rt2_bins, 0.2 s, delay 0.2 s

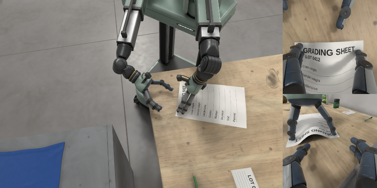R 534 281 935, -10 92 -39, 98 15 10, 105, tips 0 -61 146, 12 61 147, -12 61 147. L 465 345 915, 13 -28 -95, -93 -37 -2, 126, tips 0 77 145, 12 -77 146, -12 -77 145. Camera 969 571 1770, -39 -39 -83, -61 79 -8

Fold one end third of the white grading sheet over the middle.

0 130 141 128 128 128 128 42 128 128 128 128 128 128 128 128 128 128 128 128 128 128 128 4 128 128 128 128 128 128 128 131 130
